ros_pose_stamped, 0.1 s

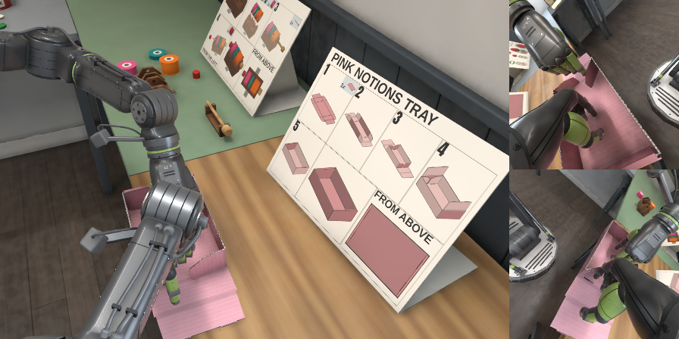R 406 -171 824, -1 -21 -98, 6 98 -21, 42, tips 15 8 124, 15 86 126, 6 43 75, -10 40 66, -21 39 60. L 449 -18 800, 1 15 -99, 7 99 15, 14, tips 15 -26 124, 15 -66 125, 6 -43 74, -10 -40 66, -21 -39 60. Base. Camera 339 -647 1446, 32 70 -64, 91 -42 0
right_pose: {position: {x: 0.4060, y: -0.1706, z: 0.8237}, orientation: {x: -0.030, y: -0.994, z: 0.105, w: 0.004}}
right_gripper: {position: 0.0419}
right_thumb: {thumb_x: 0.0153, thumb_y: 0.0076, thumb_z: 0.1245}
right_index: {index_x: 0.0151, index_y: 0.0857, index_z: 0.1256}
right_middle: {middle_x: 0.0058, middle_y: 0.0432, middle_z: 0.0746}
right_ring: {ring_x: -0.0098, ring_y: 0.0401, ring_z: 0.0665}
right_little: {little_x: -0.0210, little_y: 0.0386, little_z: 0.0595}
left_pose: {position: {x: 0.4485, y: -0.0182, z: 0.7996}, orientation: {x: 0.034, y: 0.997, z: 0.076, w: 0.002}}
left_gripper: {position: 0.0141}
left_thumb: {thumb_x: 0.0153, thumb_y: -0.0258, thumb_z: 0.1245}
left_index: {index_x: 0.0150, index_y: -0.0663, index_z: 0.1253}
left_middle: {middle_x: 0.0062, middle_y: -0.0435, middle_z: 0.0739}
left_ring: {ring_x: -0.0097, ring_y: -0.0400, ring_z: 0.0659}
left_little: {little_x: -0.0213, little_y: -0.0389, little_z: 0.0595}
base: {forward: 0.0000, left: 0.0000, turn_left: 0.000}

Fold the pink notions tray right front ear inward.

right_pose: {position: {x: 0.3954, y: -0.1485, z: 0.8231}, orientation: {x: -0.030, y: -0.994, z: 0.105, w: 0.003}}
right_gripper: {position: 0.0422}
right_index: {index_x: 0.0152, index_y: 0.0862, index_z: 0.1260}
right_middle: {middle_x: 0.0058, middle_y: 0.0432, middle_z: 0.0747}
right_ring: {ring_x: -0.0099, ring_y: 0.0401, ring_z: 0.0667}
right_little: {little_x: -0.0207, little_y: 0.0386, little_z: 0.0595}
left_pose: {position: {x: 0.4485, y: -0.0171, z: 0.7874}, orientation: {x: 0.032, y: 0.996, z: 0.085, w: 0.001}}
left_gripper: {position: 0.0283}
left_thumb: {thumb_x: 0.0154, thumb_y: -0.0257, thumb_z: 0.1245}
left_index: {index_x: 0.0110, index_y: -0.0948, index_z: 0.1253}
left_middle: {middle_x: 0.0058, middle_y: -0.0440, middle_z: 0.0739}
left_ring: {ring_x: -0.0098, ring_y: -0.0400, ring_z: 0.0656}
left_little: {little_x: -0.0211, little_y: -0.0390, little_z: 0.0596}
base: {forward: 0.0000, left: -0.0001, turn_left: 0.000}
